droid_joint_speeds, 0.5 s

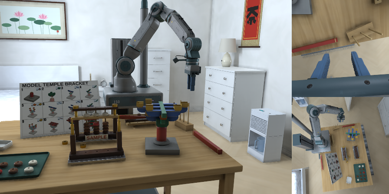R joints -84 29 -53 114 30 51 113, 388 302 1015, 0 0 -100, -99 13 0, 45. Torso joints 560. Base. Camera 1556 -215 1217, -95 22 -20, 23 97 1

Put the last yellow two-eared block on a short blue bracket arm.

[-0.55, -0.14, 0.03, 0.28, -0.07, -0.21, 0.38, 0.59, 0.000, 0.000, 0.000, 0.000]
